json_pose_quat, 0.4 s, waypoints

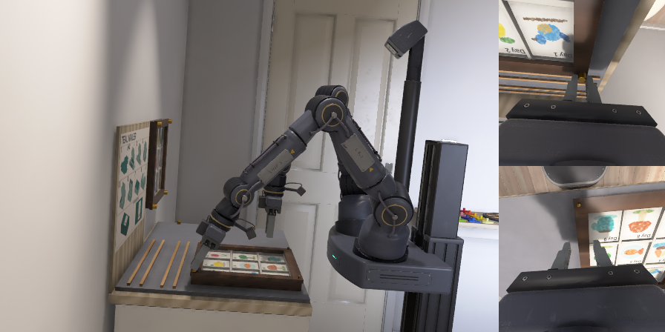R 389 29 939, 3 0 -100, -2 100 0, 42. L 600 311 907, 44 1 -90, -1 100 0, 15. Base. Camera 521 1636 1332, -3 -99 -11, -100 2 8
{"right": {"position": [0.389, 0.029, 0.939], "rotation": [0.014, -0.008, 1.000, -0.002], "gripper": 0.042}, "left": {"position": [0.600, 0.311, 0.907], "rotation": [0.227, -0.006, 0.974, 0.002], "gripper": 0.015}, "base": [0.000, 0.000, 0.000]}

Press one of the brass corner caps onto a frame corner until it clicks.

{"right": {"position": [0.389, 0.029, 0.938], "rotation": [0.010, -0.004, 1.000, -0.002]}, "left": {"position": [0.600, 0.311, 0.900], "rotation": [0.230, -0.007, 0.973, -0.003], "gripper": 0.000}}
